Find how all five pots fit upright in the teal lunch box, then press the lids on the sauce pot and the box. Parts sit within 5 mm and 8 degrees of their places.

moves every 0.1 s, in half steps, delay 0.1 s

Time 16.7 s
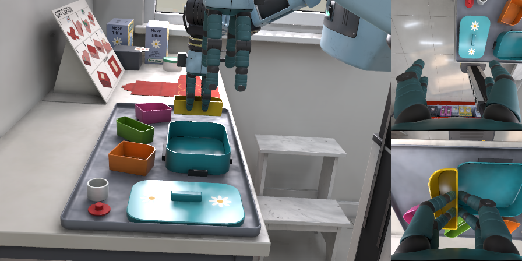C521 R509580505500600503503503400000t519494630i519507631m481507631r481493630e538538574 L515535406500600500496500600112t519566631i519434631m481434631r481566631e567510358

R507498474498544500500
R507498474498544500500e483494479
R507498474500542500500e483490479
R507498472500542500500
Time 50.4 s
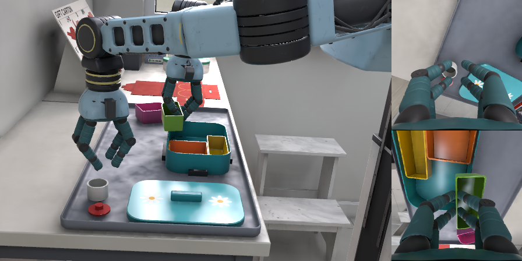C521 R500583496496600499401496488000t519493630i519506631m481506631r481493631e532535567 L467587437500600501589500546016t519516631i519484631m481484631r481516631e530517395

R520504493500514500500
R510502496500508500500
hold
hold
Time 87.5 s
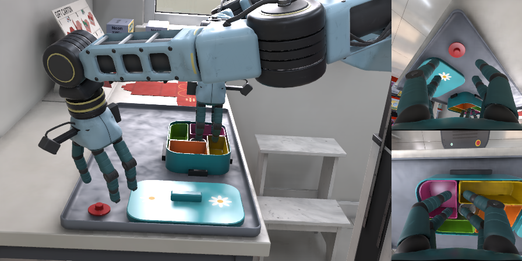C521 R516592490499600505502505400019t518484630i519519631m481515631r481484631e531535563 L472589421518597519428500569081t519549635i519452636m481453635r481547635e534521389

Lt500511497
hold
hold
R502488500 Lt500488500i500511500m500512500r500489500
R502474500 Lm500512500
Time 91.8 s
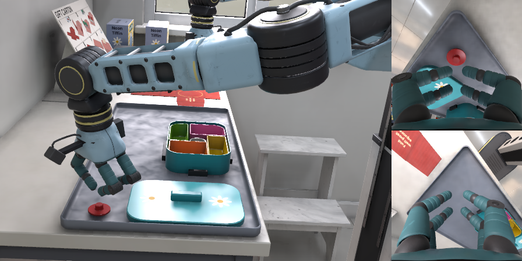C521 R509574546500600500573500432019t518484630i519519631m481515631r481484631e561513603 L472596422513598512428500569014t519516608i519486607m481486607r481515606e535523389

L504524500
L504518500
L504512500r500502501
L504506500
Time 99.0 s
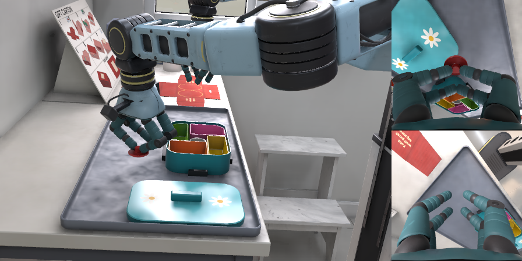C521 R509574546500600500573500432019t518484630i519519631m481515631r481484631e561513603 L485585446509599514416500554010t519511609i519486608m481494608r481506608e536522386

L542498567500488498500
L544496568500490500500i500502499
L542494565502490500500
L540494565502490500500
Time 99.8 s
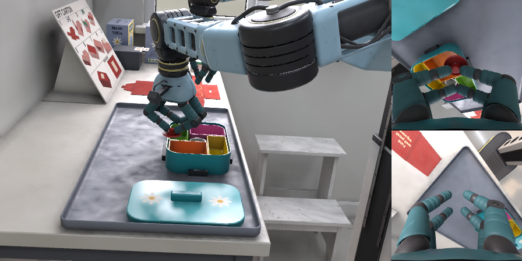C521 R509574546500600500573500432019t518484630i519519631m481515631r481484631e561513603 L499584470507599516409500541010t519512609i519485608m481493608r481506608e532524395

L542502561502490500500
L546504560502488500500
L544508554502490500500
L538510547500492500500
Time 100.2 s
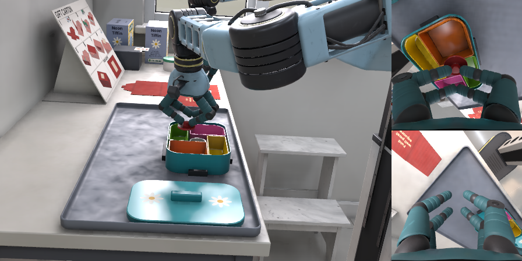C521 R509574546500600500573500432019t518484630i519519631m481515631r481484631e561513603 L506584482506599516406500535010t519512609i519485608m481493608r481506608e530526402

L529510537500494500500
L519508527
L512504514
L506500506502498500500
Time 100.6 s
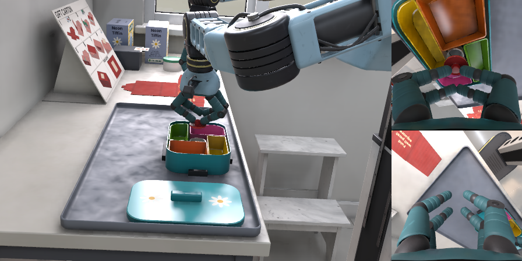C521 R509574546500600500573500432019t518484630i519519631m481515631r481484631e561513603 L511586490505599516405500531010t519512609i519485608m481493608r481506608e529528407

hold
L502498498
hold
hold
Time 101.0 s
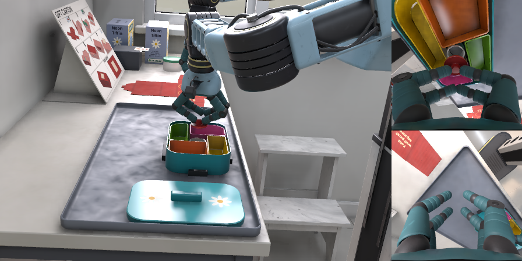C521 R509574546500600500573500432019t518484630i519519631m481515631r481484631e561513603 L512586491505598517405500531010t519512609i519485608m481493608r481506608e529528408

hold
L502502498
L502506496
L500512496
L500516496
L500520496
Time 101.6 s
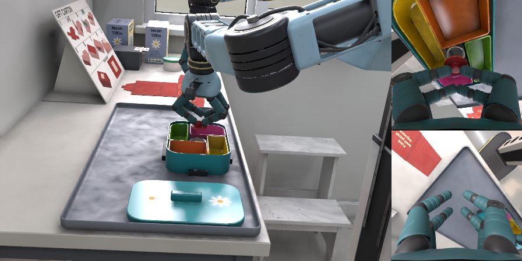C521 R509574546500600500573500432019t518484630i519519631m481515631r481484631e561513603 L512587490505598517405500531010t519512609i519485608m481493608r481506608e530529407

L502522496
L502522496
L502518498
L502514498
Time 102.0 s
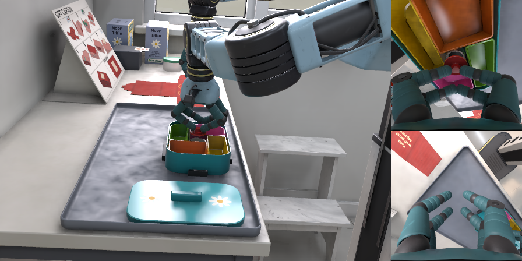C521 R509574546500600500573500432019t518484630i519519631m481515631r481484631e561513603 L511591490505598517405500531010t519512609i519485608m481493608r481506608e530530407

L504510500
hold
hold
hold
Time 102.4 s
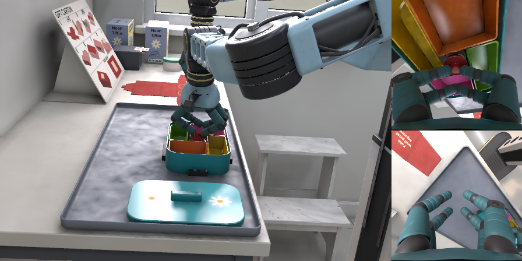C521 R509574546500600500573500432019t518484630i519519631m481515631r481484631e561513603 L512593490505598517405500531010t519512609i519485608m481493608r481506608e531531408

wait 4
L500500496
hold
L502502496
L502504496
L502504496
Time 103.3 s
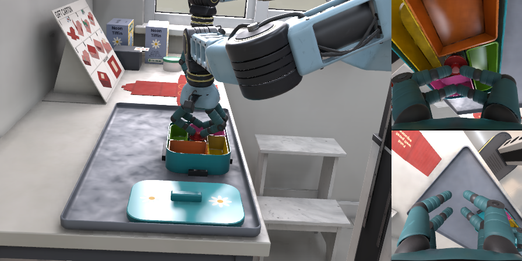C521 R509574546500600500573500432019t518484630i519519631m481515631r481484631e561513603 L511594490505598517405500531010t519512609i519485608m481493608r481506608e531531408

L502506498
L502506498
hold
L502504498
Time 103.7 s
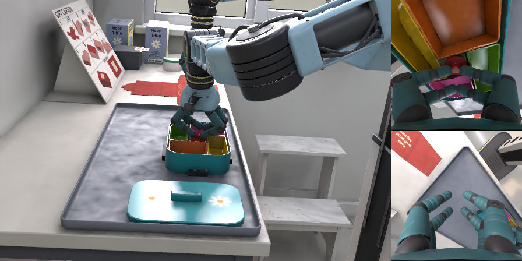C521 R509574546500600500573500432019t518484630i519519631m481515631r481484631e561513603 L511595490505598517405500531010t519512609i519485608m481493608r481506608e531532408

hold
hold
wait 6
L502500498
hold
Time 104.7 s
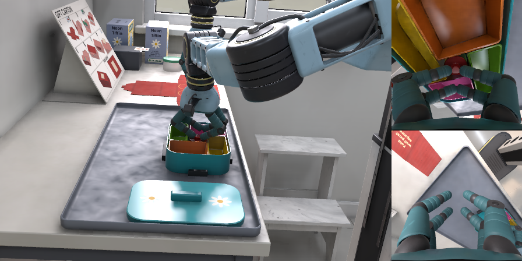C521 R509574546500600500573500432019t518484630i519519631m481515631r481484631e561513603 L511595490505598517405500531010t519512608i519485608m481493608r481506608e531532408

L504502500
L504502500
L502504500
hold
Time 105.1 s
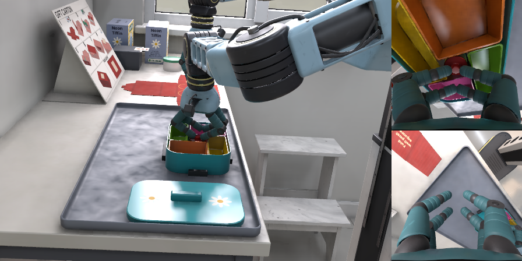C521 R509574546500600500573500432019t518484630i519519631m481515631r481484631e561513603 L512596490505598517405500531010t519511608i519485608m481493608r481506608e531532408

L502506498t500499500
L502508498i500503499m500502499r500498499
Lt500498500
R500500498 L502510498i500504499m500503498r500497498
Lt500498500
Li500504499
Lm500503498r500497498
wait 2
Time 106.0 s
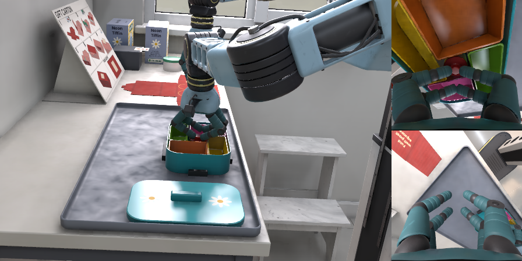C521 R509574546500600500573500432019t518484630i519519631m481515631r481484631e561513603 L512596490505599516405500531009t519511607i519486607m481494608r481506608e531532408

hold
hold
hold
hold
L502510496
L502512496
L502514496
hold
L502514496
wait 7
L502512496
L502508496
L502506496
L502502496
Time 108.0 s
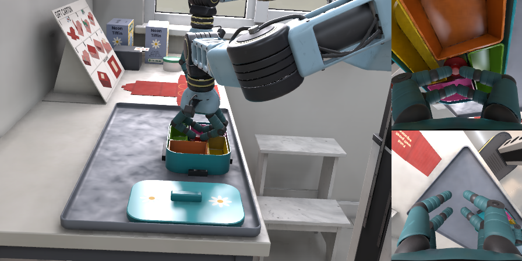C521 R509574546500600500573500432019t518484630i519519631m481515631r481484631e561513603 L512596490505599516405500531009t519511607i519486607m481494608r481506608e531532408

R502498498 L502498496
L500496496
L500494498
L502492498e496490500
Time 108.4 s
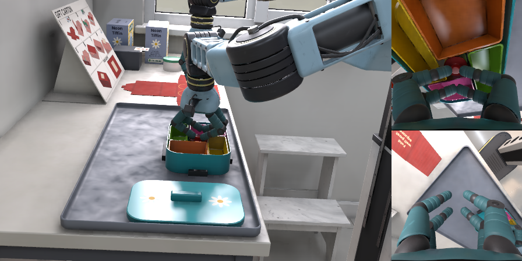C521 R509574546500600500573500432019t518484630i519519631m481515631r481484631e561513603 L512596490505599516405500531009t519511608i519486608m481494608r481506608e531532408

L502490498500500500500i500503499m500502499r500498499
L502488498t500499499i500502499m500501500r500499500
L504490498
L504492498m500501499
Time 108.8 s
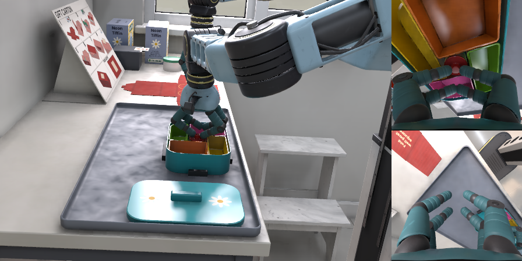C521 R509574546500600500573500432019t518484630i519519631m481515631r481484631e561513603 L511594490505599516405500531010t519511609i519485609m481493609r481506608e530531408

L502494498
L502496498
hold
hold
hold
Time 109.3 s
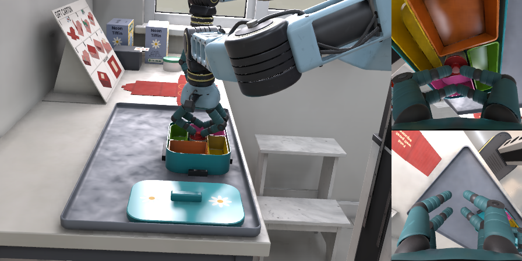C521 R509574546500600500573500432019t518484630i519519631m481515631r481484631e561513603 L512593490505599516405500531010t519512609i519486609m481493608r481506609e530530408

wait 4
L502500498
L502502498
L502504498
L502506498
L502506498
L502506498
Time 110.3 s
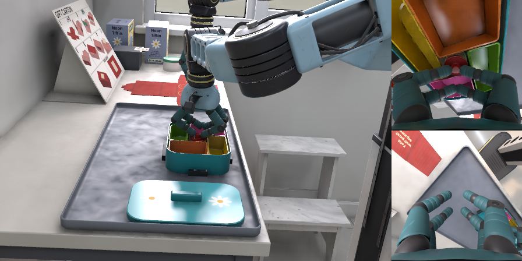C521 R509574546500600500573500432019t518484630i519519631m481515631r481484631e561513603 L512594490505599516405500531010t519512609i519486609m481493608r481506609e530531408

L502506500
hold
L502502498
hold
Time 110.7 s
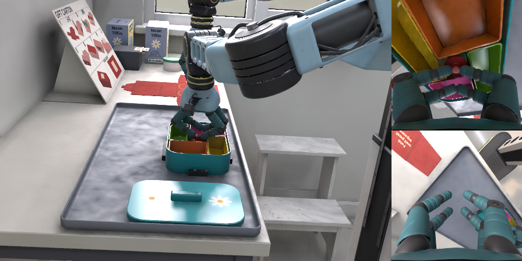C521 R509574546500600500573500432019t518484630i519519631m481515631r481484631e561513603 L512595490505599516405500531010t519512609i519486609m481493608r481506609e530531408

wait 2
Li500502499r500499499
Lt500499500i500501500m500501500
Lt500501500i500499500m500499500r500501500
Lt500504500i500497500m500496500r500504500
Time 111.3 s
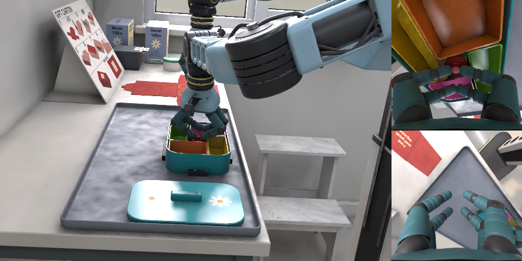C521 R509574546500600500573500432019t518484630i519519631m481515631r481484631e561513603 L512595490505599516405500531010t519512609i519485609m481493609r481507608e531531408

Lt500506500i500495500m500494500r500506500
Lt500506500i500494500m500491500r500509500
Lt500503500i500497500
L502500498
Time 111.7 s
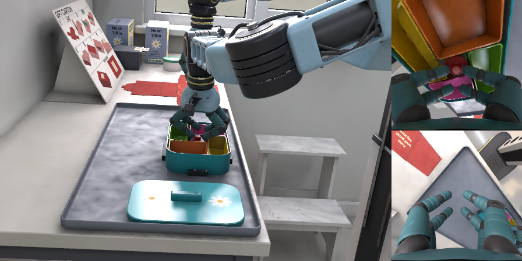C521 R509574546500600500573500432019t518484630i519519631m481515631r481484631e561513603 L512595490505599516405500531019t519517608i519481608m481486609r481513609e531531408

Lt500501501
hold
Li500498501
hold
Lt500502501i500498501
Lt500502502i500498502
hold
L502498498
L502494498
L500488500i500497502
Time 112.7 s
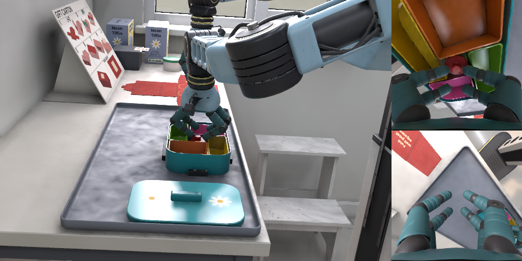C521 R509574546500600500573500432019t518484630i519519631m481515631r481484631e561513603 L512595490505599516405500531020t519517609i519481609m481483609r481516609e530531408

L500482500t500502501
L500476500i500501500
L500474498i500504499
L502476498t500501500
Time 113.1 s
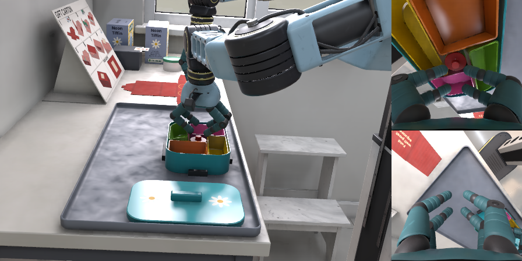C521 R509574546500600500573500432019t518484630i519519631m481515631r481484631e561513603 L512592490505599516405500531023t519518610i519479610m481483609r481516609e530530408

L502478498t500499499
L504482498
L504488498
L502492498
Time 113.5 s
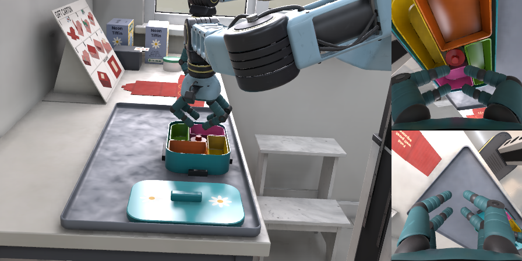C521 R509574546500600500573500432019t518484630i519519631m481515631r481484631e561513603 L512588490505599516405500531019t519518610i519483609m481483609r481516609e530528407

hold
hold
L502500498
hold
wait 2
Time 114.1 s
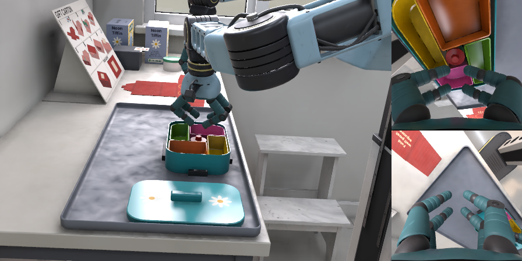C521 R509574546500600500573500432019t518484630i519519631m481515631r481484631e561513603 L512588490505599516405500531019t519518609i519483609m481483609r481516609e529528407

L502496490500506500500t500505500i500494500m500494500r500507500
L501494482498510500500
L499490466498518502500
L498490454496524502500
L496490440496532502500
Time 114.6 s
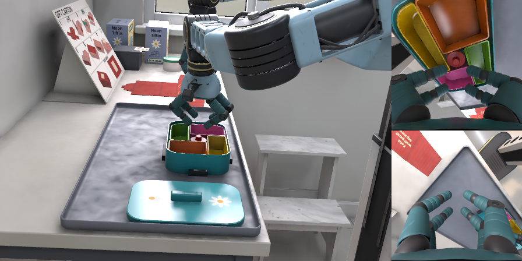C521 R509574546500600500573500432019t518484630i519519631m481515631r481484631e561513603 L511587488506599515407500536028t519522609i519478609m481478609r481522609e530527405

L494494434496536502500
L494496430496540504500
L494498430494540504500
L494498430494540504500
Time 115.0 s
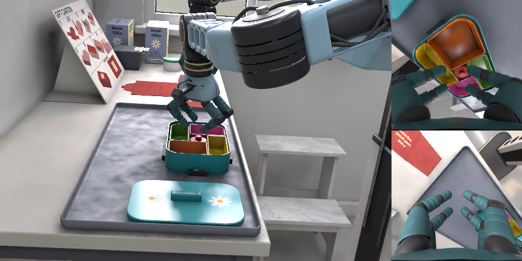C521 R509574546500600500573500432019t518484630i519519631m481515631r481484631e561513603 L510586477507599512416499555030t519523609i519477609m481477609r481523609e531525398

L494498430494540502500
L496498432496540504500
L496498432496540504500
L496500434496540504500
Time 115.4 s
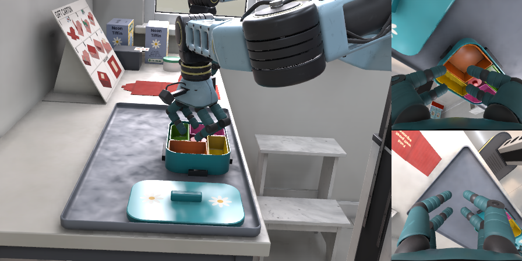C521 R509574546500600500573500432019t518484630i519519631m481515631r481484631e561513603 L509586464507600507432500574030t519523609i519477609m481477609r481523609e534522390

L494502432496540504500
L494504432496540504500
L496504432498540504500
L496504430498540504500
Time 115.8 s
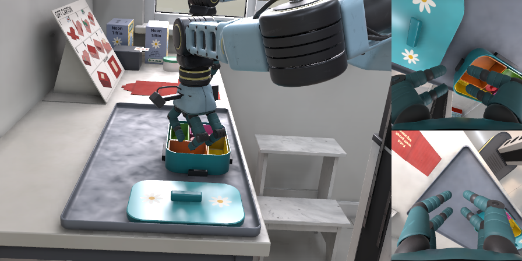C521 R509574546500600500573500432019t518484630i519519631m481515631r481484631e561513603 L508586452505600503453500588030t519523609i519477609m481477609r481523609e538520382

L494504430498540506500
L493506426498538506500
L493510426498538506500
L494522432498534504500
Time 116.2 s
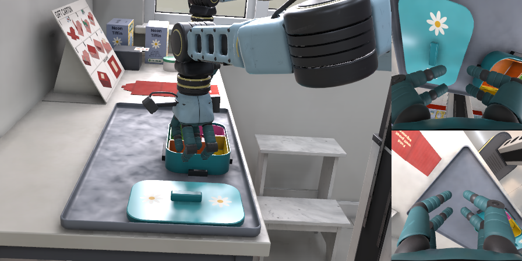C521 R509574546500600500573500432019t518484630i519519631m481515631r481484631e561513603 L507587440503600501476499597030t519523609i519477609m481477609r481523609e544517375

L496532442498530504500
L497534456498522504500
L499526470500514504500
L501516484
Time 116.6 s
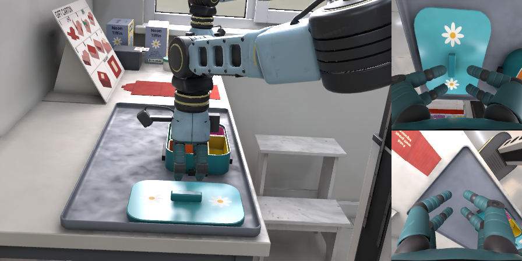C521 R509574546500600500573500432019t518484630i519519631m481515631r481484631e561513603 L506592429501600500495500600030t519523609i519477609m481477609r481523609e549517370

hold
hold
hold
hold
hold
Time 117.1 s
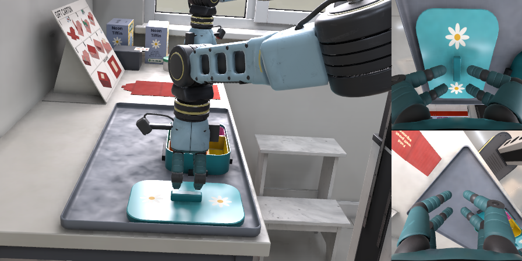C521 R509574546500600500573500432019t518484630i519519631m481515631r481484631e561513603 L505594427500600500497500600030t519523609i519477609m481477609r481523609e551518369

hold
L502502500
L502506498
L502510500
L502514500
L502516500
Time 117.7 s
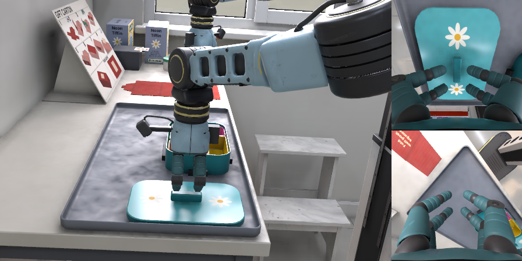C521 R509574546500600500573500432019t518484630i519519631m481515631r481484631e561513603 L506595427500600500497500600030t519523609i519477609m481477609r481523609e551518369

L502518500
L502520500500502500500
L502520500
L502520498
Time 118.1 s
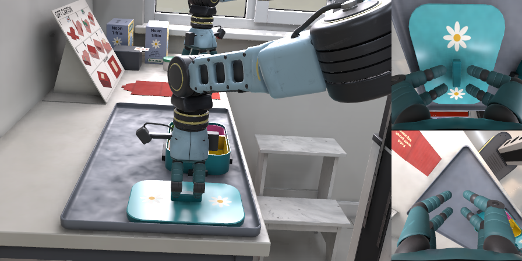C521 R509574546500600500573500432019t518484630i519519631m481515631r481484631e561513603 L506599427500600500498500600030t519523609i519477609m481477609r481523609e550519370

L502516498
L504514500
L504510500
hold
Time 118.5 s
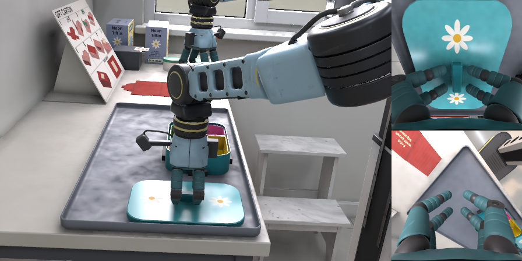C521 R509574546500600500573500432019t518484630i519519631m481515631r481484631e561513603 L506602427500600500498500600030t519523609i519477609m481477609r481523609e550520370

hold
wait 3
L502500500t500495500i500505500m500505500r500495500
L502502500
Lt500495500i500505500m500505500
